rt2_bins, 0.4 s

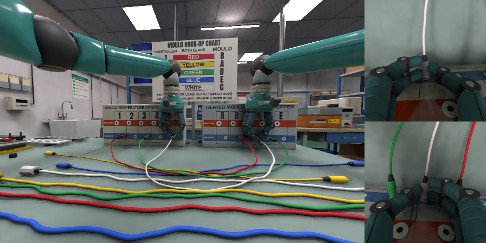R 625 -233 52, 5 0 -100, -10 99 0, 6, tips 0 -13 146, 12 11 146, -12 10 147. L 632 72 51, 5 0 -100, 14 99 0, 6, tips 0 12 145, 12 -12 146, -12 -10 147. Base. Camera 182 6 125, 100 6 -5, 6 -100 0

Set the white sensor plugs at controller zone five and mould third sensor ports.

0 128 128 128 128 128 128 255 128 128 128 128 128 128 128 128 128 128 128 129 128 128 128 249 128 129 129 128 128 128 128 128 128 128 128 128
